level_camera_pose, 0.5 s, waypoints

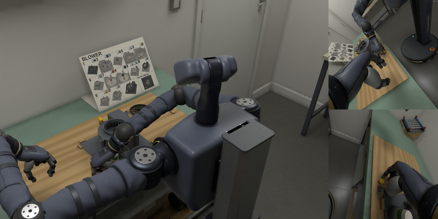R -229 1023 993, 0 100 0, -95 0 -30, 12, tips 15 28 124, 15 66 125, 6 44 74, -10 40 66, -21 39 59. L -402 864 841, 0 100 0, -81 0 -59, 40, tips 15 -19 124, 24 -74 125, 6 -75 125, -10 -41 66, -22 -39 60. Base. Camera 1050, 1 57 82, 100 -2 0
R443756498500600500405500470012t500500500i500500500m500500500r500500500l500500500 L400716460500600500419500441040t500500500i500500500m500500500r500500500l500500500 B500500500

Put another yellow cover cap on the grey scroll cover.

R443756498500600500405500470005t500504500i501494500m500500499l499500499 Lr500500499
